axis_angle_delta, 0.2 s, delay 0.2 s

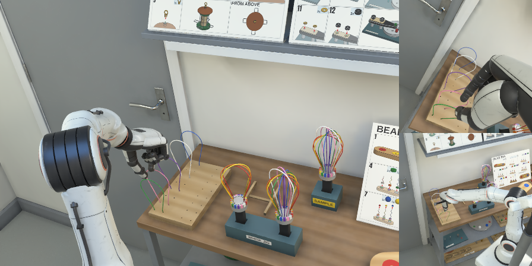R 599 101 182, 1 0 -100, 91 -42 0, 2, tips 22 50 176, 23 84 178, 9 62 105, -14 57 94, -31 55 84. Base. Camera -477 -362 1098, 79 21 -57, 15 -98 -14

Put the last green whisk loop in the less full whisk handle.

position: -0.1 -0.1 -0.3; gripper: 0.1; thumb: 0.0 0.1 0.0; index: 0.0 0.0 0.0; middle: 0.0 0.0 0.0; ring: 0.0 0.0 -0.1; little: 0.0 0.0 0.0
base: 0.0 0.0 0.0
